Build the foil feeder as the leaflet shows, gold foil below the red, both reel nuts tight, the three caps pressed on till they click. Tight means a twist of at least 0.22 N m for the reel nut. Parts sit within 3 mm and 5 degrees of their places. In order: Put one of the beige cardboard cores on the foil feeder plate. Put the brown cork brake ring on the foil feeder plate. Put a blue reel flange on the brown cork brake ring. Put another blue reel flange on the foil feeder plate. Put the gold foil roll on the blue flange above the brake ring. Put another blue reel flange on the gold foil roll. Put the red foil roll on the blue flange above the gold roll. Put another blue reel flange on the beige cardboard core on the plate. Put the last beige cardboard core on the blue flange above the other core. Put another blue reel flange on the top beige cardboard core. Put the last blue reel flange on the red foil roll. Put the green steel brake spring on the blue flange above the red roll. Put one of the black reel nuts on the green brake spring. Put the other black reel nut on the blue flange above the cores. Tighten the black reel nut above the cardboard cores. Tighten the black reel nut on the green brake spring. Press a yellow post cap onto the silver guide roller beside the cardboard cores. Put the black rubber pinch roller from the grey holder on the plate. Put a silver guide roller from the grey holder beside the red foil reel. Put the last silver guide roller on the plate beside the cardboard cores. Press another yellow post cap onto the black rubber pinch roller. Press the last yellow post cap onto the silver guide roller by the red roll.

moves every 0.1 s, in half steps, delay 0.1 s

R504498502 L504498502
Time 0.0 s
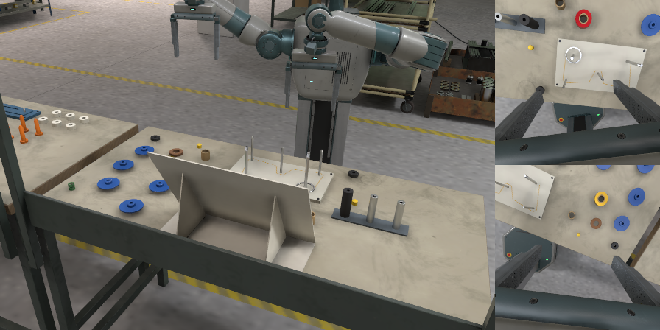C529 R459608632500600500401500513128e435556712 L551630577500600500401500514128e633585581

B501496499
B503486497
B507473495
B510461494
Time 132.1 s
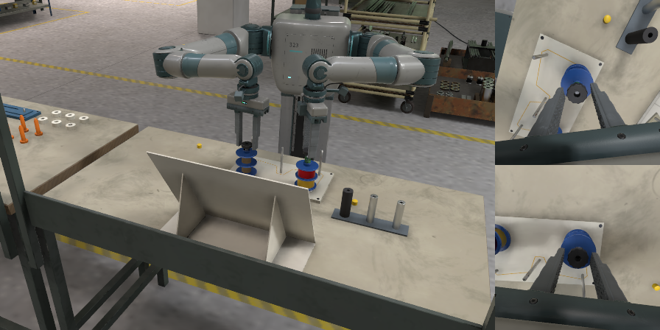C529 R504668584500600500407500537047e436612634 L552663564501600500526500404047e634599586

R501498502500370500500 L501498502500364500500
R501498502500408500500 L501498502500364500500e494486501
R502498503500452500480 L499498503500364500500
R502498503 L500498504500364500500
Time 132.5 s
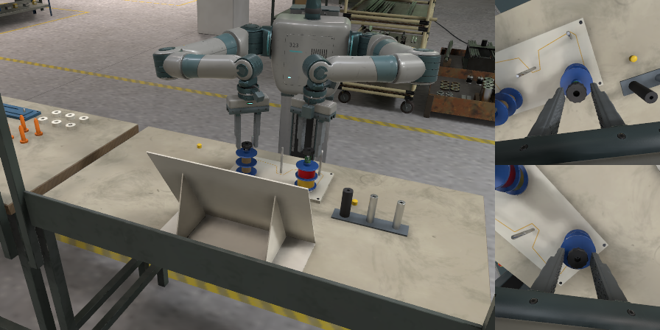C529 R504668584500600500404500471047e436613634 L552663564501600500588500453047e634597587

R501498502498504501500 L501498502500364500500
R502498503500544500500 L501498502500366500500
R502498503500588500500 L504498502500366500500
R502498503500620500500 L502498503500364500500
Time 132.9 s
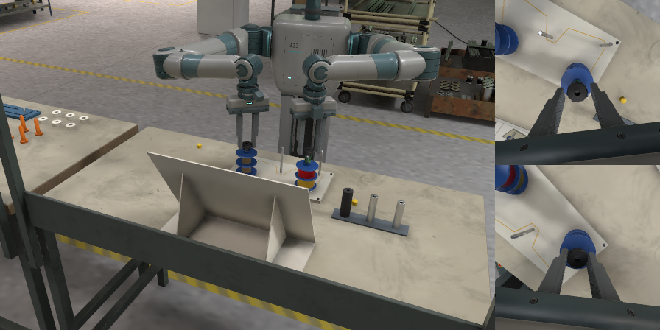C529 R503668584500600500402500481035e436613634 L552663564500600501595500531047e634595587

R502498503501632502490 L502498503500364500500
R502498503500636500500 L501498502500364500500
R504498502500636500500 L501498502500372500500
R504498502500636500500e502494496 L501498502500408500500
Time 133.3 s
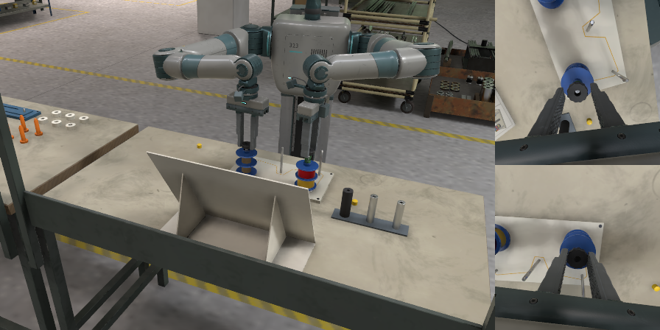C529 R503668584500600500416500555035e436613634 L552663564500600500544500590047e634593587

R504498502500636500500 L501498502500452500480e494488501
R504498502500638500500
R504498502500638500500 L504496502500504500500
R504498502502636499500 L503498501500544500500
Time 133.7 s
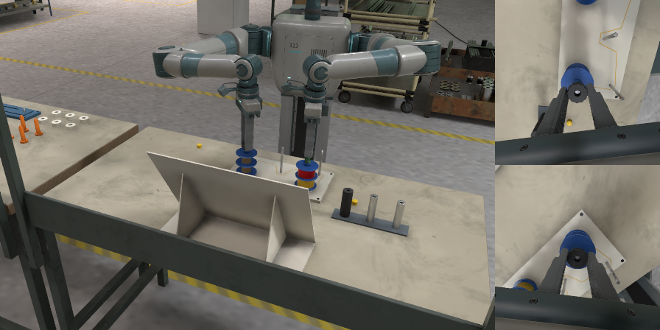C529 R503669584500600500482500598035e435612634 L552663564500600500515500599034e634591588

R504498502502636499500 L503498501500588500500
R504498502500636500500 L503498501500620500500
R504498502500638500500 L503498501500632500490
R503498501500638500500 L503498501498636501500
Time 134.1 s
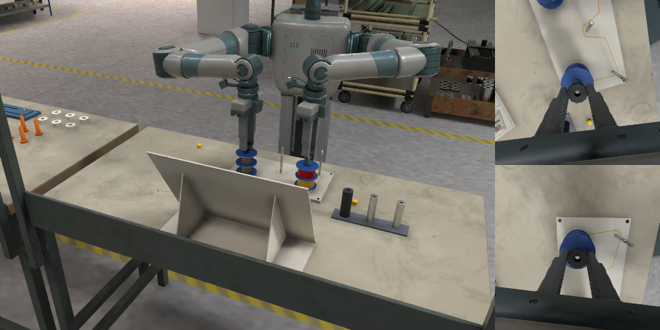C529 R503669584500600500559500581035e435612634 L552663564500600501561499579034e634592587

R503498501500636500500 L503498501498636501500
R503498501500636500500 L503498501500636500500
R503498501499636498500 L503498501500636500500
R503498501499638498500 L503498501498638501500
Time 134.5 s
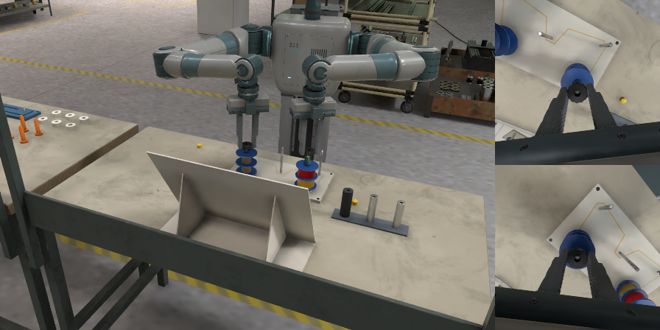C529 R503669584500600500599500513035e436612634 L552663564500600501599499511034e634595587

R503498501500638500500 L503498501498638501500
R503498501500638500500e501496497 L503498501500636500500
R503498501500636500500 L503498501500636500500e499512498
R503498501500636500500 L503498501500636500500
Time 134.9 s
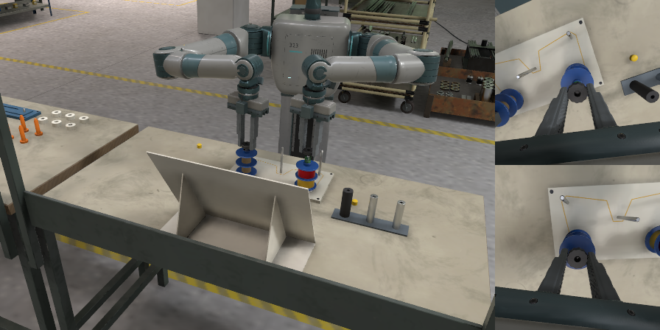C529 R503669584500600500577500437035e436612634 L552663564501600500576500435034e634598587

R503498501500636500500 L503498501500638500500
R503498501498636501500 L503498501500638500500
R501498502498630501500 L503498501500636500500
R501498502500592500500 L503498501500636500500
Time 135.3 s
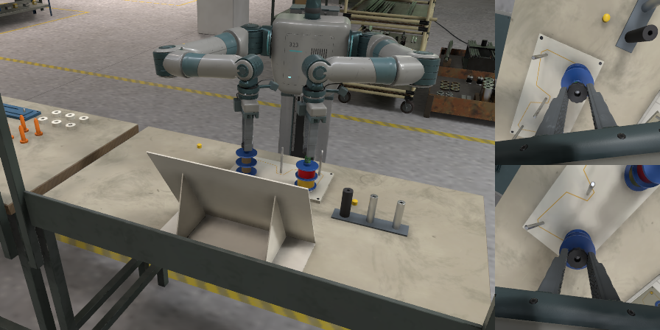C529 R504669584500600500508500400035e436611634 L552663564501600500505500400034e634599586

R501498502500550500500 L503498501500636500500
L503498501500636500500
L503498501500636500500e497506499
L503498501500638500500
